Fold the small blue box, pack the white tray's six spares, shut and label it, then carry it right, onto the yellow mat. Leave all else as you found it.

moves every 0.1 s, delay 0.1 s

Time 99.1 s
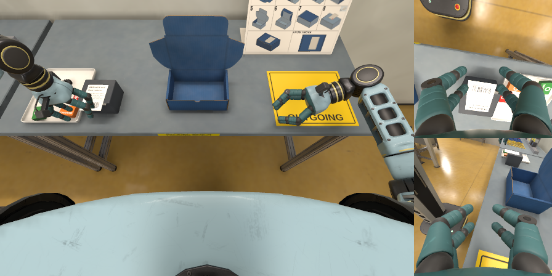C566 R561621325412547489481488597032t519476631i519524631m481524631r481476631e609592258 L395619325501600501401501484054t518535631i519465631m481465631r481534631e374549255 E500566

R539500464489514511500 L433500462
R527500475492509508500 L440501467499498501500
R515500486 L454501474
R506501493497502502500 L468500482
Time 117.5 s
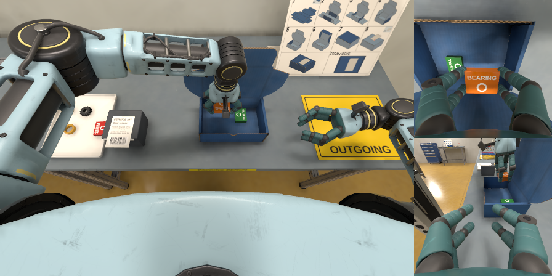C566 R575620313406534500500500600032t519476631i519524631m481524631r481476631e614588238 L512624335500599514400500499050t518532631i519465631m481465631r481531631e439554309 E500566

L498499499
hold
hold
L499518507
L500537513
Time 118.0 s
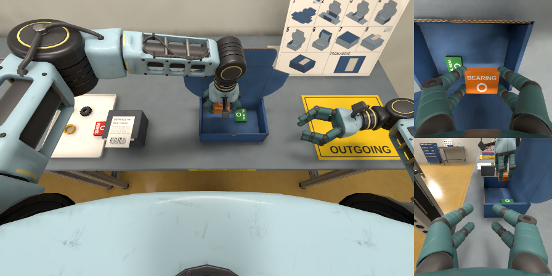C566 R575620313406534500500500600032t519476631i519524631m481524631r481476631e614588238 L511624335500599514400500499050t518532631i519465631m481465631r481531631e439554309 E500566

L500549512
L500548507e512523495
L499538502e510517496
L498526499t500492498i500516497m500515497r500486497
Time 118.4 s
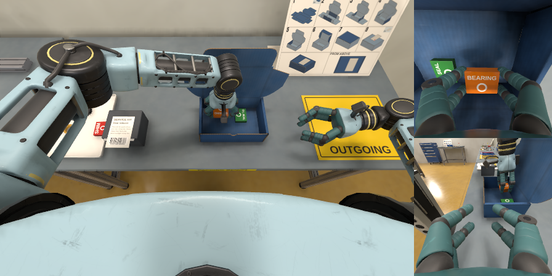C566 R575620312406534500500501600032t519476631i519524631m481524631r481476631e614588238 L512640339500599513400500499050t518532631i519465631m481465631r481531631e442561308 E500566

L499514498t500497499i500505499m500505499r500495499
Lt500501500i500499500m500499500r500501500
L499501499t500503500i500497500m500497500r500503500
Lt500505500i500495500m500495500r500505500
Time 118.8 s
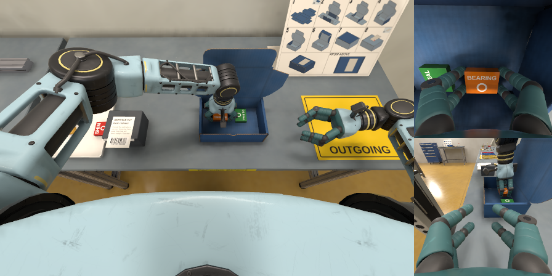C566 R575621313406534500500500600032t519476631i519524631m481524631r481476631e614588238 L512645339500599514400500499054t518533630i519463631m481463631r481533631e444564307 E500566

Lt500510500i500492500m500492500r500510500
Lt500507501i500495500m500495500r500508500
Li500498500m500499500r500505500
L499495499t500493500i500507500m500506500r500493500
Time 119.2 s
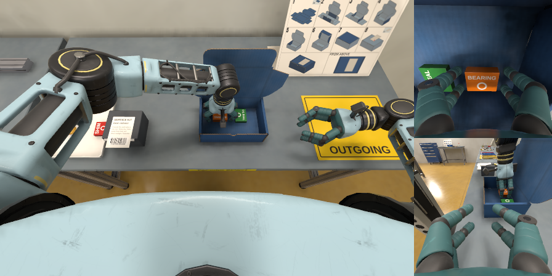C566 R575621313406534500500500600032t519476631i519524631m481524631r481476631e614588238 L512645339500599514400500499069t518542631i519457631m481457631r481541631e444564307 E500566

L498471498t500488500i500512500m500512500r500488500
L495445494t500489500i500512500m500512500
L480438479t500497500i500506500m500506500r500494500
L461447465t500498500i500504500m500504500r500497500e450469500
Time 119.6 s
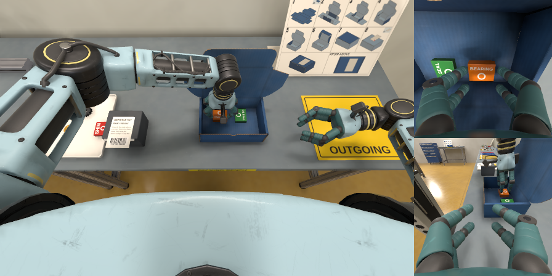C566 R575621312406534500500500600032t519476631i519524631m481524631r481476631e614588238 L511634338500599514400500499047t518531631i519468631m481468631r481532631e441561308 E500566

L439466467499500501500t500495499i500506499m500506499r500494499e436474493
L423480478498500501500t500490498i500513497m500514497r500487497
L414491491496500501500t501500500i500500501m500501500r500501500
L410495499496500501500t500504501i500496501m500496501r500504501
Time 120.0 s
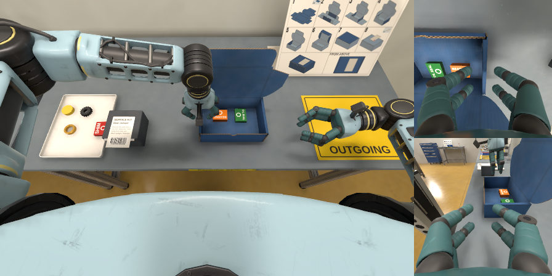C566 R575620313406534500500500600032t519476631i519524631m481524631r481476631e614588238 L491623329500599515400500500032t518525630i519476630m481476630r481523630e421551307 E500566

L410496505496500501500t500505501
L410496510496500501500e440493457
L410497513496500501500e448494455
L410498514496500501500r500501500e456496455
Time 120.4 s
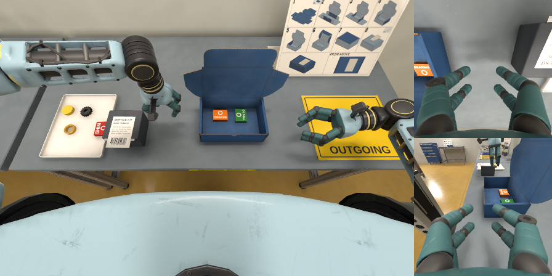C566 R575621313406534500500500600032t519476631i519524631m481524631r481476631e615588238 L462622331500599510400500500043t519530631i519471631m481471631r481529631e397550294 E500566

L410500514496500501500e463497457
L410500515497499501500
L410499515497499501500
L410500514497500501500
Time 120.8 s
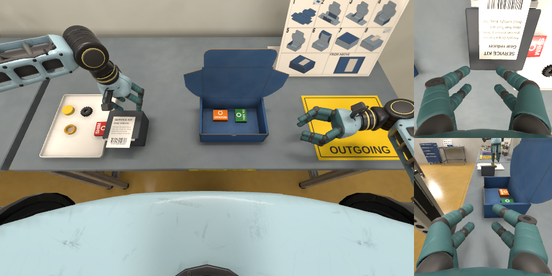C566 R575621313406534500500500600032t519476631i519524631m481524631r481476631e615588238 L432622337500600506400500500043t519530631i519470631m481470631r481529631e384548279 E500566

L410503514497500501500
L413506513497500501500
L421511512
L430516510498500501500e500501500
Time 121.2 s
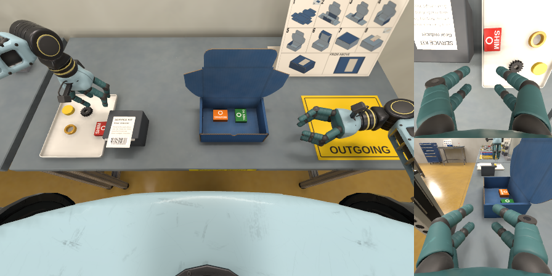C566 R575621313406534500500500600032t519476631i519524631m481524631r481476631e615588238 L403623342501600502400501500043t519530631i519470631m481470631r481530631e379549270 E500566

L443517508
L454515506499500501500
L468511504
L479508502
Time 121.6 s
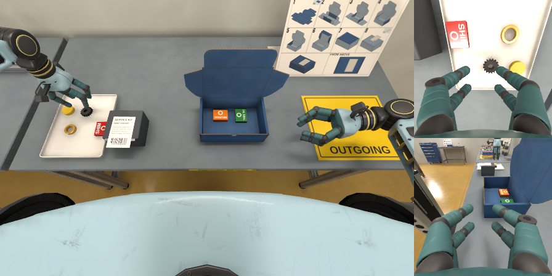C566 R575621313406534500500500600032t519476631i519524631m481524631r481476631e615588238 L384628344501600500400501500043t519530631i519470631m481470631r481530631e379550271 E500566

L489504501
hold
L498500500
hold
